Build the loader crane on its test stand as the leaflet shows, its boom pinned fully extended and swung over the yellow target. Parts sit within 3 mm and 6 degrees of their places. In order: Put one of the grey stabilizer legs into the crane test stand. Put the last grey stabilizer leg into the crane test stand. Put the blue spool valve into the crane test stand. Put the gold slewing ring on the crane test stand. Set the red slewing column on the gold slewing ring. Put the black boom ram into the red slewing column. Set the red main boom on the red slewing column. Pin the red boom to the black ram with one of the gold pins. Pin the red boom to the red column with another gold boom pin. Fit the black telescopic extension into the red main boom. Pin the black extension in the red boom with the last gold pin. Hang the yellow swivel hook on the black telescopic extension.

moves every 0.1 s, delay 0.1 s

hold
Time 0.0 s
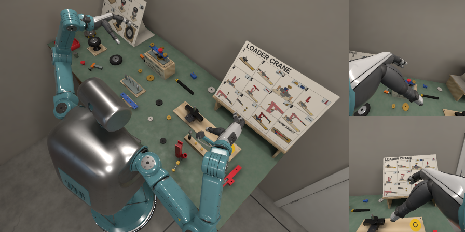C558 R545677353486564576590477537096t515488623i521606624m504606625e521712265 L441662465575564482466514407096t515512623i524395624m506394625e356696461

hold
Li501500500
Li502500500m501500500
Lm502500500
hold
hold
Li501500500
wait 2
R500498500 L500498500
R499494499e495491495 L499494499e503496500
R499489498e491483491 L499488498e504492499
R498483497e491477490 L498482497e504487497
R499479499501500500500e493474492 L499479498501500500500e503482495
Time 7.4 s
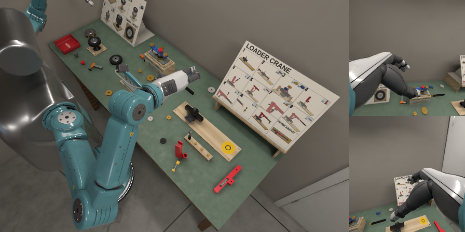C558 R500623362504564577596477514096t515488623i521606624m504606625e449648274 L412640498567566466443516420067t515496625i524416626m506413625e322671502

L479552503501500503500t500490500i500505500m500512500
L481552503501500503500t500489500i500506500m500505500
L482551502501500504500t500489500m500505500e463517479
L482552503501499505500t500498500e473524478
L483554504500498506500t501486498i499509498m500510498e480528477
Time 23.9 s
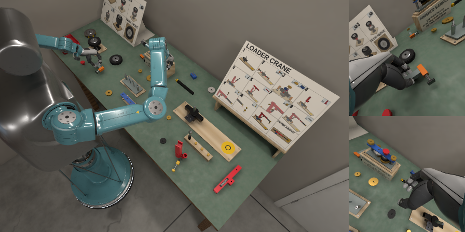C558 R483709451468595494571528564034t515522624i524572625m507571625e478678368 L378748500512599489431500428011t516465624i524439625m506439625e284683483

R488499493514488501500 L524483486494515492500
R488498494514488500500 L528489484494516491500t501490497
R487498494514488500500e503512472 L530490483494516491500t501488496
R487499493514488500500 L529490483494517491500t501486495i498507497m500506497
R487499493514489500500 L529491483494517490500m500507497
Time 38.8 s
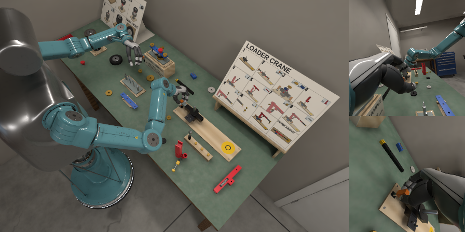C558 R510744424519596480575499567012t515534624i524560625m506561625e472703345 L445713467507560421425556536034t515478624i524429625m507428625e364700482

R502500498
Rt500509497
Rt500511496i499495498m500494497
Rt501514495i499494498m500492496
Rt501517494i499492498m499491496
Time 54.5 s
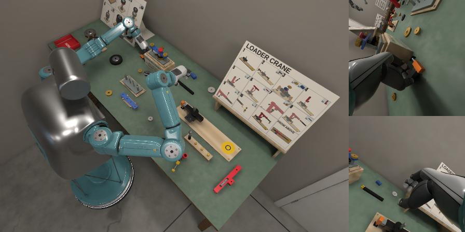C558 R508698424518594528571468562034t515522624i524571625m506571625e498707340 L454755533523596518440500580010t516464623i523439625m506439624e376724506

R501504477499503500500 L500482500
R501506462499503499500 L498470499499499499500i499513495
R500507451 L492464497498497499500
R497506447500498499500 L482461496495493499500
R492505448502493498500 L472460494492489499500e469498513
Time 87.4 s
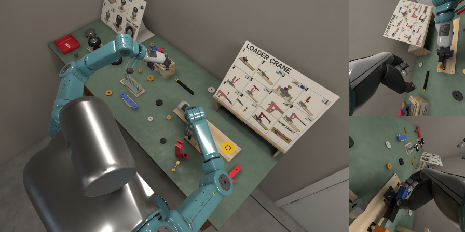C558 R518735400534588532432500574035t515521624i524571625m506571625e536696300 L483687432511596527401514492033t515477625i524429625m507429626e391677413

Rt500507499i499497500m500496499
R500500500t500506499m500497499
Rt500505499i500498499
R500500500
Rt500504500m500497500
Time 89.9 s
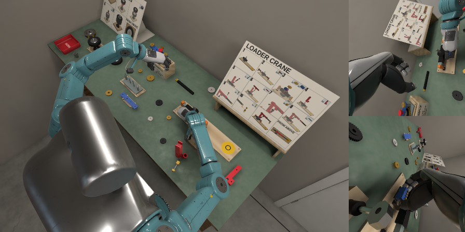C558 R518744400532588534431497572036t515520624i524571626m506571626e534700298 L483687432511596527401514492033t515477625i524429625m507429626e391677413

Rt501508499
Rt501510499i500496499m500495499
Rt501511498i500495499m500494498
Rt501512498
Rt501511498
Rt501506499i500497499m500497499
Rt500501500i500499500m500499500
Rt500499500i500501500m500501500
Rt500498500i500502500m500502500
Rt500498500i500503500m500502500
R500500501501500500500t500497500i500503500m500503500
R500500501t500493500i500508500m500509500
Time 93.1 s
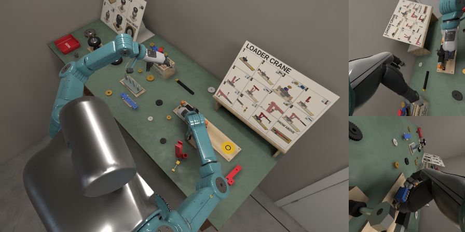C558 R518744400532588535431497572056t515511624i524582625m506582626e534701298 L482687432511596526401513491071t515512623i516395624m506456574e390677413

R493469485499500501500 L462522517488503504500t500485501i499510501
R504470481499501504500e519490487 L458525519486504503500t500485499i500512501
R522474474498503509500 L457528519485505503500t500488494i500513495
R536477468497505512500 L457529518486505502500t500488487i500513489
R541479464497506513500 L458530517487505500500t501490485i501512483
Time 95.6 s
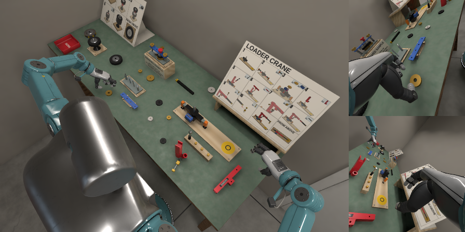C558 R579697323488591539474459588056t515511624i524582625m506582626e556684228 L401748452502599486401500486030t516484607i516421608m506456574e361662401

hold
L501510499
L501521498
L501525497e499529495
L501522498
L501517498
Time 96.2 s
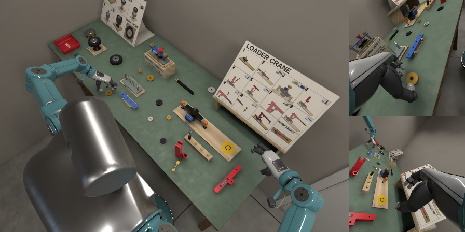C558 R579697323488591539474459588056t515511624i524582625m506582626e556684228 L402755451502599486401500486030t516484607i516421608m506456574e360671400

L500513498
L500507499
hold
hold
hold
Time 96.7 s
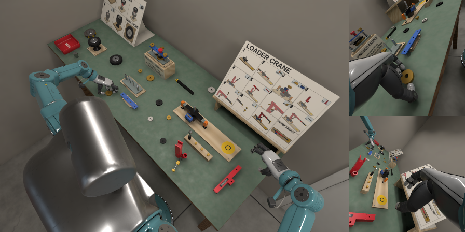C558 R579697323488591539474459588056t515511624i524582625m506582626e556684228 L402760451502599486401500486030t516484607i516421608m506456574e361677399

Lt500496499i500505500
hold
Lt501495499i501505500
Lt501496500i501505500
Li501505500
Lt500502500i500501500
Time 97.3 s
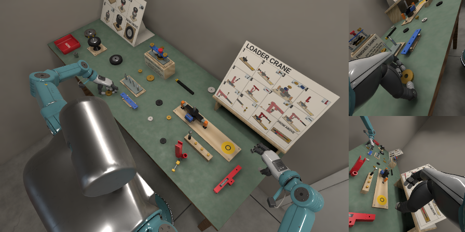C558 R579697323488591539474459588056t515511624i524582625m506582626e556684228 L402760451502599486401500486023t517480606i517427608m506456574e361677399

Lt499500500i500502499m500500499
Lt499497499i500503498m500500497
Lt500495499i501505498
Lm500500497
Lt501494499i501506499m500500497
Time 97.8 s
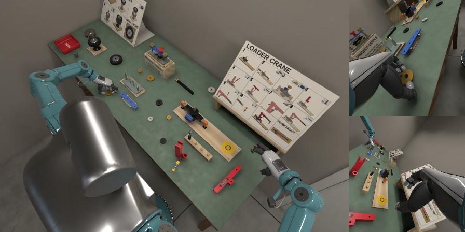C558 R579697323488591539474459588056t515511624i524582625m506582626e556684228 L402760451502599486401500486022t516479606i517429607m506456572e361677399

Lm500500497
Lm500500497
Lm500500497
Lt501494498m500500497
hold
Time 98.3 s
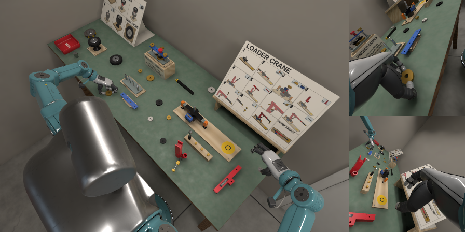C558 R579697323488591539474459588056t515511624i524582625m506582626e556684228 L402760451502599486401500486021t516479607i517429608m506456567e361677399

Lm500500497
hold
hold
L500496500m500499499
L499491500
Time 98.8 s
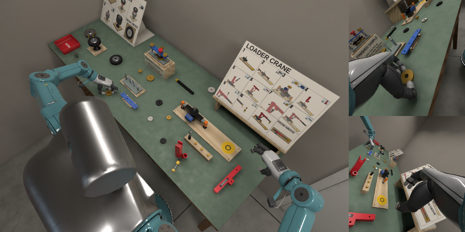C558 R579697323488591539474459588056t515511624i524582625m506582626e556684228 L402760451502599486401500486021t517478607i517429608m506456564e361677399

L499483500
L502477500
L510471498499502499500
L520468495498504499500
L532467492496505499500
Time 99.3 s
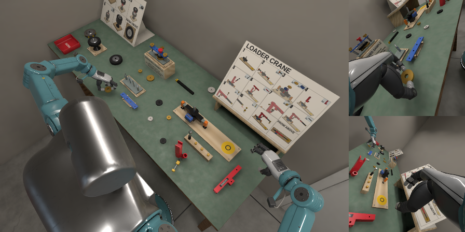C558 R579697323488591539474459588056t515511624i524582625m506582626e556684228 L404749450502599485401500488021t517478607i517429608m506455563e361665401

L540469489495507498500
L544471487494507498500
L544472486494506498500
L545473484494505498500
L546474482494504498500
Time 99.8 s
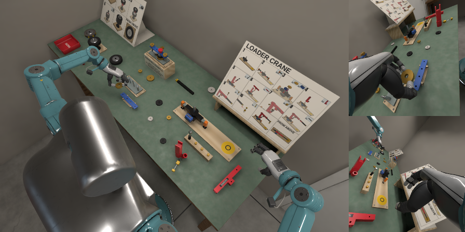C558 R579697323489591539474459588056t515511624i524582625m506582626e556684228 L426733443503597476400502499021t517478607i517429608m506455563e362669401

L546477481494503499500
L546479480495502499500
L548482478497501499500
L548485477498500499500
L549489477499498500500
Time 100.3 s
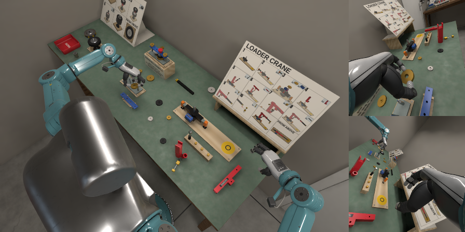C558 R579697323489591539474459588056t515511624i524582625m506582626e556684228 L448723434502595469400504503021t517478607i517429608m506455563e371680404

L550492477500496500500
L551495477501495500500
L551498478503495500500
L551501480504494500500
L552503481504493501500
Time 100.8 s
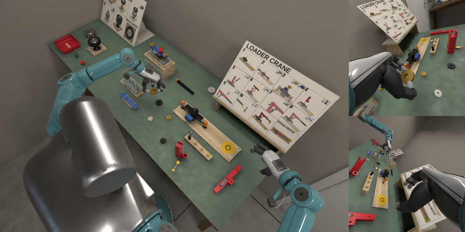C558 R579697323489591539474459588056t515511624i524582625m506582626e556684228 L477720421503596471400502496021t517478607i517429608m506455563e385689408

L552505482504493501500
L552507482505494501500
L552508484505494501500
L553509486505494501500
L553510487505494501500
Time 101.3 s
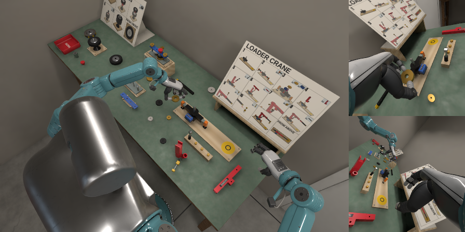C558 R579697323489591539474459588056t515511624i524582625m506582626e556684228 L504723412504598479401500485021t517478607i517429608m506455563e407695408

L550511488505495501500
L540509491505496501500
L529507494
L516505497502499500500
L506503499
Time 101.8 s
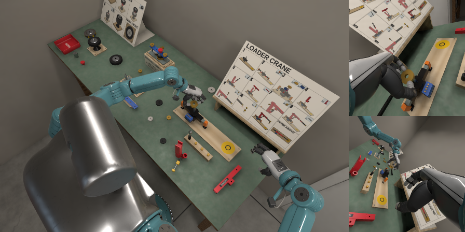C558 R579697323489591539474459588056t515511624i524582625m506582626e556684228 L525727407503599485402500478021t517478607i517429608m506455563e429697404

hold
L500500500
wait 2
L500505500498499501500
L500510500496499502500e502499500
L500510500
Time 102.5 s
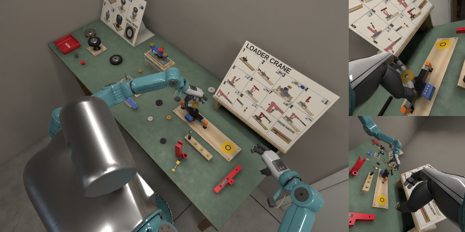C558 R579697323488591539474459588056t515511624i524582625m506582626e556684228 L526728407503599486403499478021t517478607i517429608m506455563e431697403

L500507501
L500506500
L500505500
L500503500
hold
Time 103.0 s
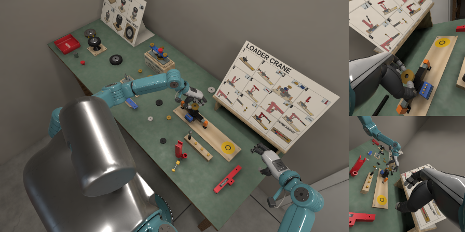C558 R579697323488591539474459588056t515511624i524582625m506582626e556684228 L526732407502599483403498477021t517478607i517429608m506455563e431698403

hold
L500506500
L500511500
L500514500
L500513500
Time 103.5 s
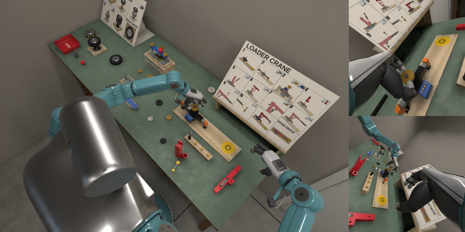C558 R579697323488591539474459588056t515511624i524582625m506582626e556684228 L526735407501599483403497477021t517478607i517429608m506455563e431699402

L500514500
L500513500
L500511500
L500507500
L500504500
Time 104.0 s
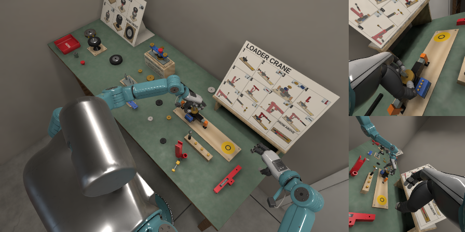C558 R579697323488591539474459588056t515511624i524582625m506582626e556684228 L526741407501599483403498477021t517478607i517429608m506455563e431701401

hold
hold
L500502500
L500503500
hold
L500503500
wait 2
Lt500497499i500503499
Lt499500500i500501500
Lt500501500i500499500
Lt500502500i500498500
L499503500t500503500i500497500
Lt498503500i499497500
Lt498506502i499493501m500501504
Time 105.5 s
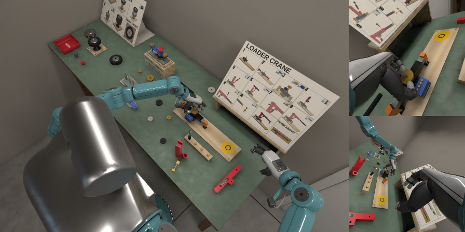C558 R579697323488591539474459588056t515511624i524582625m506582626e556684228 L526743407502599483403498477023t517480606i517428607m506455563e430702400

Lt499506502i499492501m500502507
Lt499507502m500502508
Li500499500m500500506
Lt500500499i500502500m500499504
Lt500497499m500499503
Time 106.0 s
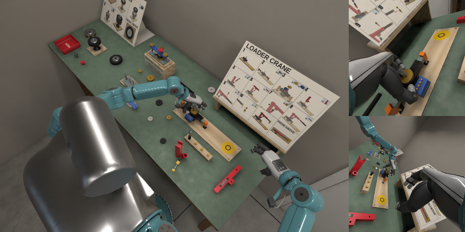C558 R579697323488591539474459588056t515511624i524582625m506582626e556684228 L526743407501599483403498477034t516487608i516420608m506457571e430702400

hold
hold
R488504505498504503500t500504500i500499500m500498499 L500488502
R475508510496508506500t501513499i499494500m500494499 L500475505499500500500
R465512514495511508500t500504500i500498500m500498500 L499466508499500499500
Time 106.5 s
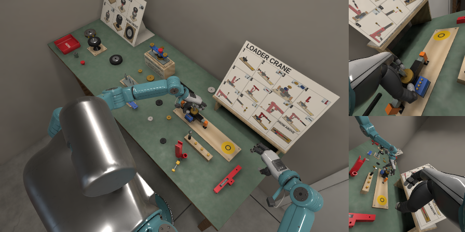C558 R577697324488592538476460588055t515512624i524582625m506582625e556684227 L526742407501599483403498477030t516485607i516422608m506456574e430701401

R460514516494512509500t500513498i499493499m500493499 L496466510498500497500
R458514517493513510500t499495501i500501500m500501501 L486463514497502492500
R457514517493514510500m500501500 L474463517495504487500
R456513517494514510500 L461468513496506484500
R457513517494513510500 L453474505499507484500
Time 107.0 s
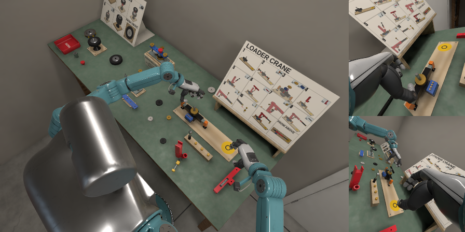C558 R557705332481593531503469595045t515518624i523578625m506578625e555684225 L521723413512597478402507480030t516485607i516422608m506456574e423697406

R458514516493513510500 L448480497501509487500
R458514517493514510500 L446484493502510489500
R458514517493514510500 L446487492503510490500
R458514517493514510500 L449488493504510491500
R458515516493514509500 L460488496503509493500e456483494
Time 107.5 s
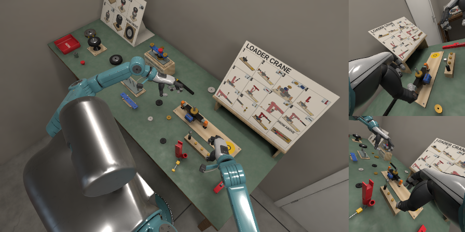C558 R534712340471592525530484594049t515515625i524579625m506579625e555693237 L495712413531592477405531495030t516485607i516422608m506456574e391696406

R460514515494513509500 L472490499502507496500
R468511513495510508500 L485494501501504498500
R477508509496507506500 L494498501500502499500
R488505505497504503500
R495502502499502501500 L500500500
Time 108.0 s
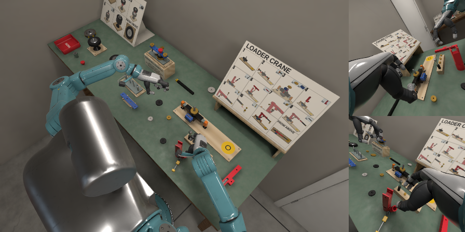C558 R515718347463590523550499587049t515515625i524579625m506579625e550704254 L482708412536591478408538506030t516485607i516422608m506456574e377690404

hold
hold
hold
R495512503
R491524506500499500500
